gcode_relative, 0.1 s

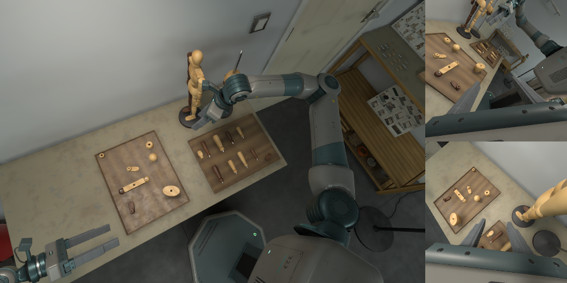R 575 -347 242, 32 25 -91, 20 -96 -19, 61. L 579 164 234, -49 -78 -39, -65 2 76, 94. Base. Camera 415 5 1028, 8 -37 -93, -84 -53 14

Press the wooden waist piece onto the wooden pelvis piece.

T1 G91 G1 X11.3 Y17.0 Z-14.4 A-1.2 B-0.3 C-2.1 S61.4
